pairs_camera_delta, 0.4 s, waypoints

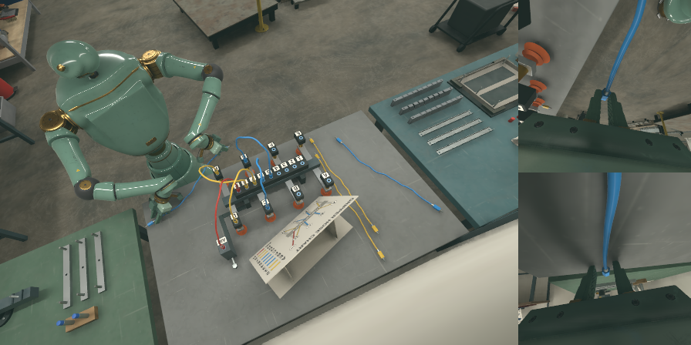R -492 219 1187, -41 80 43, 69 59 -43, 30. L -171 -121 1236, 47 9 88, -68 -59 43, 13. Base. Camera 1087, -13 -48 -87

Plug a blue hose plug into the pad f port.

R: position x=-14 y=+13 z=-6 rotation rx=+0.8 ry=+3.1 rz=+5.7 | L: position x=+0 y=+0 z=+0 grip=-13 | base forward=+0 left=+0 turn_left=+0.0
